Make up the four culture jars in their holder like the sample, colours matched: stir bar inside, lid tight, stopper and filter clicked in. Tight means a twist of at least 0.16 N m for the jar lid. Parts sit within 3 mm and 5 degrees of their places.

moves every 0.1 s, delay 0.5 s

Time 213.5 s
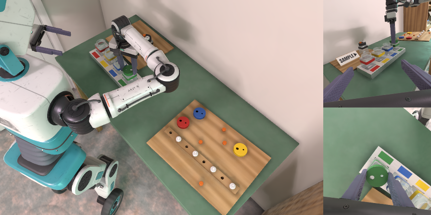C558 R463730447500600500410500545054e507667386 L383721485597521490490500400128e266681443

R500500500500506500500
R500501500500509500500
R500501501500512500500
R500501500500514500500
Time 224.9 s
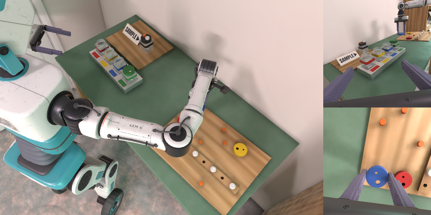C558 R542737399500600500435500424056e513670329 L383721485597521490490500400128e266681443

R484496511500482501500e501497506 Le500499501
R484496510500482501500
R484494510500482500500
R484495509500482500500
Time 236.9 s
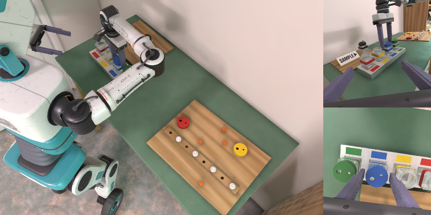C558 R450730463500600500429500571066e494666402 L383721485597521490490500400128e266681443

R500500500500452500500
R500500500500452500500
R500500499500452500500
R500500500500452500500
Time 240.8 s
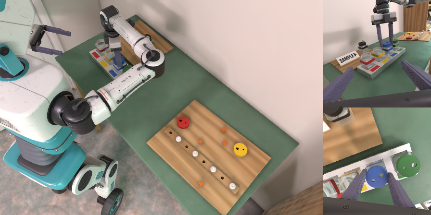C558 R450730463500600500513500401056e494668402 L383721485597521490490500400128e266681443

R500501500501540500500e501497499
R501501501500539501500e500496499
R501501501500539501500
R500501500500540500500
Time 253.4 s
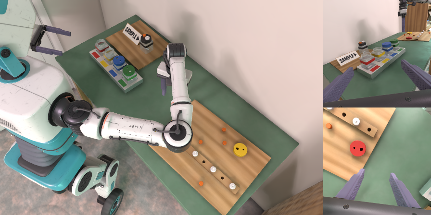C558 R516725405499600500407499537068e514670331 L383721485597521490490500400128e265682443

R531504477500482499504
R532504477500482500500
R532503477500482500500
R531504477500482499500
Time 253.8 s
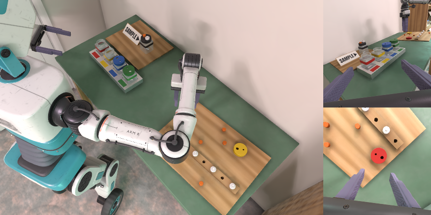C558 R529727395499600500401499511068e511671322 L383721485597521490490500400128e265682443

R530505476499482499504
R529505476499482499500
R530504477500482499500
R531503476500482499500
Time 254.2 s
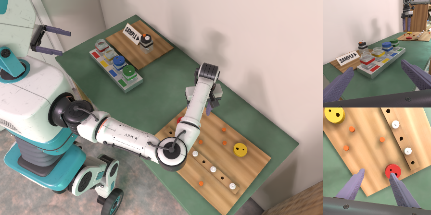C558 R543729384499600500401499483068e509671317 L383721485597521490490500400128e265682443

R531503476500482500500
R531504477500482500503
R531504477500482499500
R529503479499483499500
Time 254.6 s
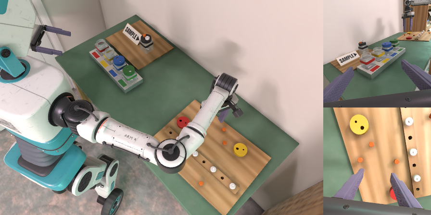C558 R556731374500600500410500457072e509671316 L383721485597521490490500400128e265682443

R526503480499485499500
R522505484499487499495
R518508487500489499500
R512514492500493499500
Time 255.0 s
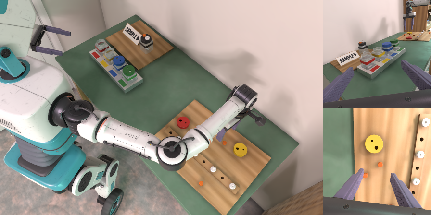C558 R569732364499600501424500435072e510671319 L383721485597521490490500400128e265682443

R507518495499497499500e502499506 Le499500500
R504515499
R502509500
R499508500500500500500
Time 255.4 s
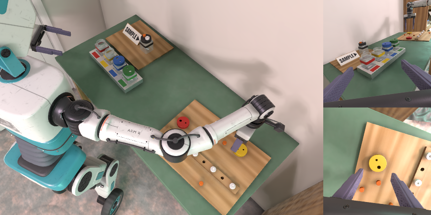C558 R581734355499600500441500419075e512672325 L383721485597521490490500400128e265682443

R500506500
R500504500
hold
hold
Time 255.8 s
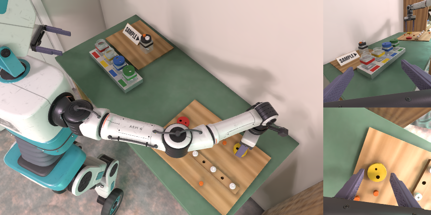C558 R585740353500600500447500415070e513672329 L383721485597521490490500400128e265682443

hold
R499504500
R498508500
R499509499
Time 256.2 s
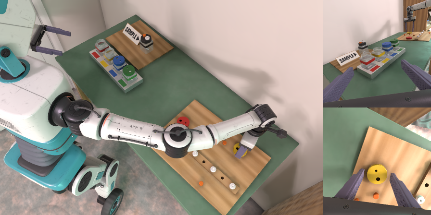C558 R585743353500600500447500415070e513672329 L383721485597521490490500400128e265682443

R500508499
R501505500
hold
R500500500
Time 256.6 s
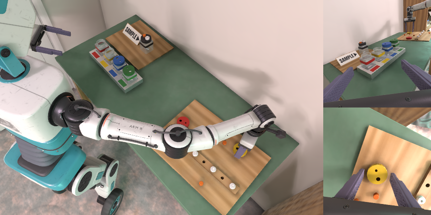C558 R584744353500600500447500415070e513673329 L383721485597521490490500400128e265682443

hold
R500500499500500500495
hold
R500500500
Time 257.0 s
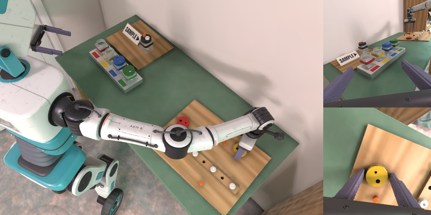C558 R584747353500600500447500415070e513673329 L383721485597521490490500400128e265682443

hold
R500500500500500500495
hold
R500500500500500500495
hold
R500500500500500500495
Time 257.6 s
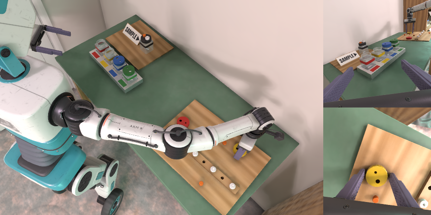C558 R584747352500600500447500415065e513673329 L383721485597521490490500400128e265682443

hold
hold
hold
R500492500
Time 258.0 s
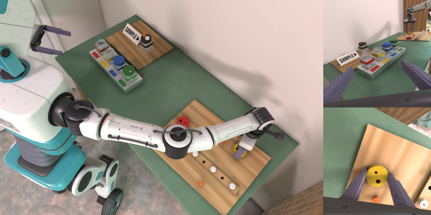C558 R584747352500600500447500415056e513673329 L383721485597521490490500400128e265682443

R499484501500499500500
R497478504500498500500
R494478506500496500500
R488484510500492500500
R482492514500489500500
R476496517500487500500
R471496520500484501500
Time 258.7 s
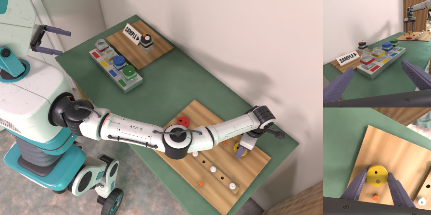C558 R584744353500600500447500415056e513673328 L383721485597521490490500400128e265682443

R469496523500483501500
R469496525501482501500
R469496524501482501500
R469496524500482501500
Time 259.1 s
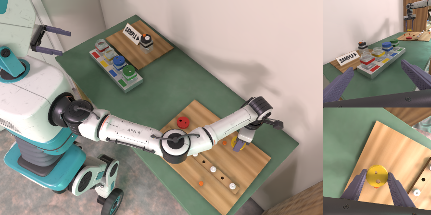C558 R579737357501600500457500410056e512671323 L383721485597521490490500400128e265682443

R469495525500482501500
R469495526500482501500
R468494527500483501500
R468494527500483501500
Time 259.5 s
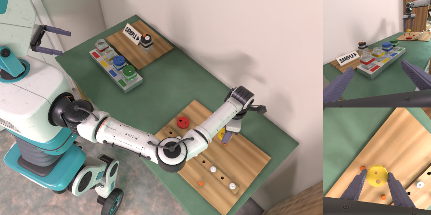C558 R566735366501600500481500402056e509671317 L383721485597521490490500400128e265682443

R469494526500482501500
R469494524500482501500
R469494524500482501500
R470494523500482500500
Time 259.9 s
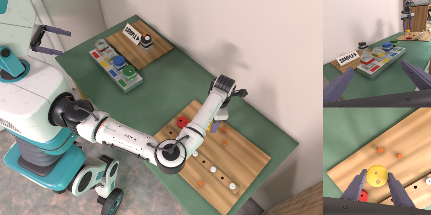C558 R553733377501600500509500400056e509671316 L383721485597521490490500400128e265682443

R470494523500482500500
R470494523501483501500
R470495524500483501500
R470497525500482501500e506496520 Le499500500
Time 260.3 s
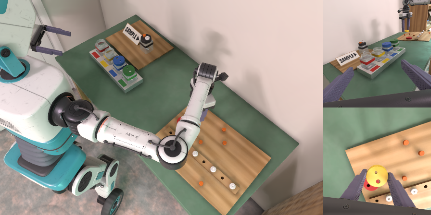C558 R539730388500600500535500406056e510671319 L383721485597521490490500400128e265682443

R470497525500482500500
R470494524501482500500
R468495524500482501500
R469495525500483501500
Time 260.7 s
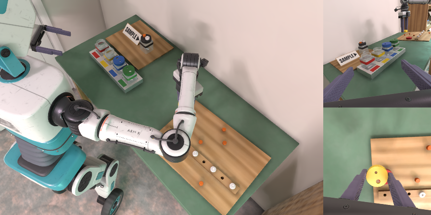C558 R525727398500600500559500419056e512671325 L383721485597521490490500400128e265682443

R469495526500482500500
R469495526500482500500
R468495527501482500500
R467495529501483501500
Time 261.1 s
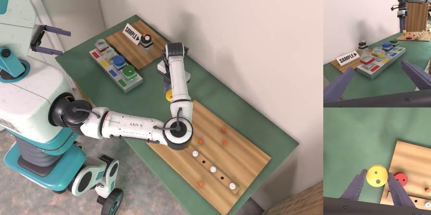C558 R512726409501600500579500438056e515670335 L383721485597521490490500400128e265682443

R465495532500483501500e495493542
R464496534500484500500e492492544
R463497535501485500500
R462499535501486500500
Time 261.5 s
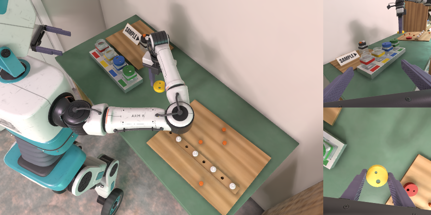C558 R498723420501600499592499462056e516669349 L383721485597521490490500400128e265682443

R462498536501487500500
R462498537500488500500
R462499538500489500500
R464501538501490500500
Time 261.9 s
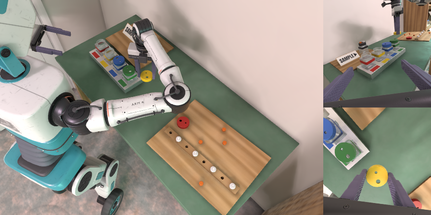C558 R483721434500600499599500487056e514666367 L383721485597521490490500400128e265682443

R465501537502490501500
R465500536501490501500
R466500535501490500500
R468501532501490500500
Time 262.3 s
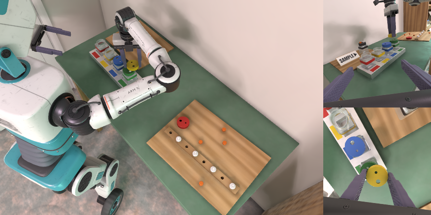C558 R466721449500600499600500507056e505665387 L383721485597521490490500400128e265682443

R473501526501492500500
R480502521501494500500
R487505513501496500500
R493508506501498500500
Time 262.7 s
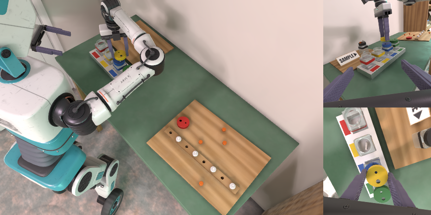C558 R450721465500600499597501522056e492664404 L383721485597521490490500400128e265682443

R497507502
R499505501
R501504500
R501504500
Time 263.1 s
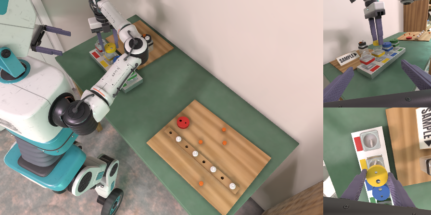C558 R438721477500600499594500534056e478664415 L383721485597521490490500400128e265682443

R501503501
hold
R500500500
hold
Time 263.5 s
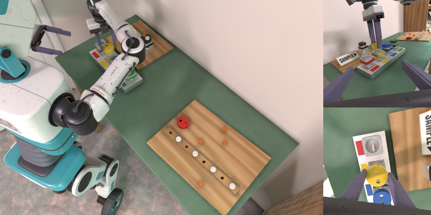C558 R436724479500600500593500536056e476666416 L383721485597521490490500400128e265682443

hold
R501500499
R501501497
hold
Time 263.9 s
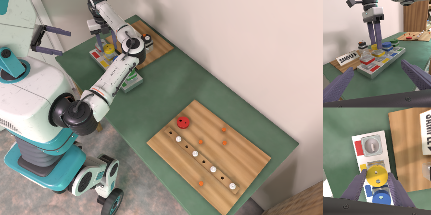C558 R436725479500600500593500536056e476666416 L383721485597521490490500400128e265682443

hold
hold
hold
hold
hold
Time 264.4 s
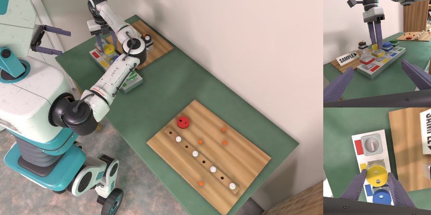C558 R436726478500600500593500536056e477666416 L383721485597521490490500400128e265682443

R500501501
R500503501
R499504500
R499504499
R499504500
R499504500
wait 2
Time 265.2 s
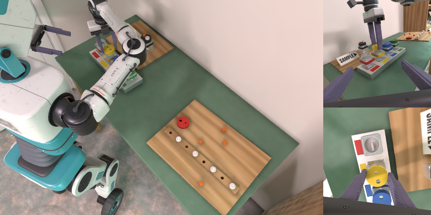C558 R436726478500600500593500536056e477666416 L383721485597521490490500400128e265682443

R499501500500507500500
R499501500500516500500
R499502500500524500500
R500502500500531501500
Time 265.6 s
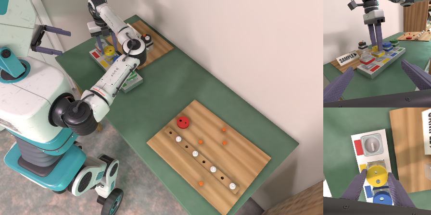C558 R436728478500600500593500536056e477667416 L383721485597521490490500400128e265682443

R500502500500536501500
R500502501500538500500e500498500
R500501500500538500500e500496500
R500501500500539500500
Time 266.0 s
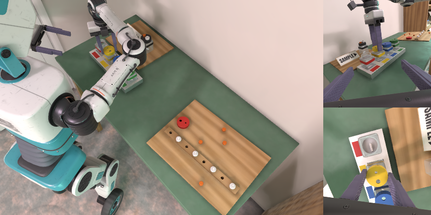C558 R436728478501600500597499525056e477667416 L383721485597521490490500400128e265682443

R500501500500539501500
R500501500500538501500
R500501500500538500500
R500502501500538500500
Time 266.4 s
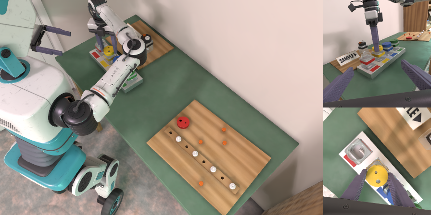C558 R436728478500600500597500475056e477667416 L383721485597521490490500400128e265682443

R500502500500538500500
R500502500500539500500
R500502500500539500500
R500502500500538500500
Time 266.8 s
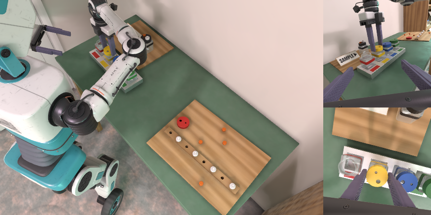C558 R436728478500600500562500421056e477666416 L383721485597521490490500400128e265682443

R500502500500538500500
R500502499500538500500
R500502499500538500500
R500502500500538500500
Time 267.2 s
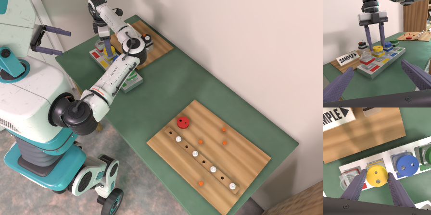C558 R436728478500600500508500400056e477666416 L383721485597521490490500400128e265682443

R500502500500538500500
R500502500500538500500
R500501500500538500500
R500501500500539500500
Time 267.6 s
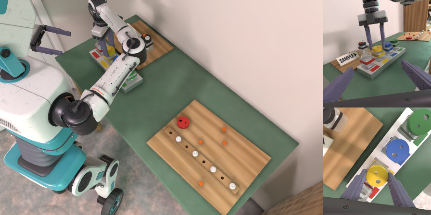C558 R436728478500600500458500409056e477666416 L383721485597521490490500400128e265682443

R500501500500539500500
R500501500500538500500
R500501500500538500500
R500501500500538500500
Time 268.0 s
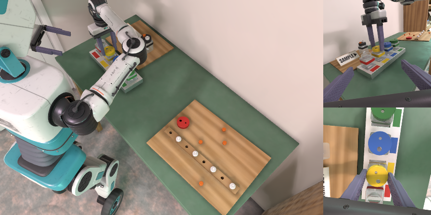C558 R436728478500600500416500446056e477665415 L383721485597521490490500400128e265682443

R500501500500538500500
R500501500500538500500
R500501500500538500500
R500501500500538500500
